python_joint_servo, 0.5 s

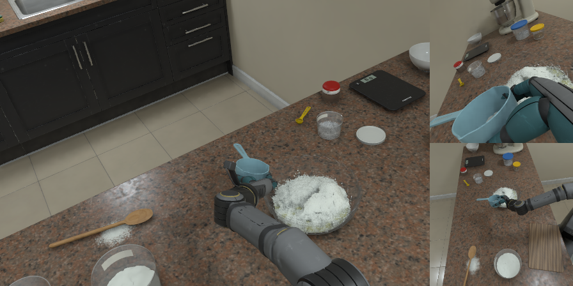R joints 50 35 6 77 107 -50 4, 389 -539 1067, 48 -78 -40, -87 -39 -29, 76, tips 11 -6 104, 18 84 106, 3 80 106. Torso joints 530. Camera 186 222 1834, 27 -72 -63, -96 -25 -12
arm.servo_j([0.875, 0.613, 0.103, 1.343, 1.870, -0.870, 0.075])
arm.gripper.move(0.076)
arm.move_thumb(0.011, -0.006, 0.104)
arm.move_index(0.018, 0.084, 0.106)
arm.move_middle(0.003, 0.080, 0.106)
torso.move(0.530)

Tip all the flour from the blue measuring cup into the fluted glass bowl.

arm.servo_j([1.130, 0.494, 0.184, 1.433, 2.208, -0.718, 0.005])
arm.gripper.move(0.061)
arm.move_thumb(0.013, 0.015, 0.107)
arm.move_index(0.017, 0.074, 0.108)
arm.move_middle(0.003, 0.069, 0.104)
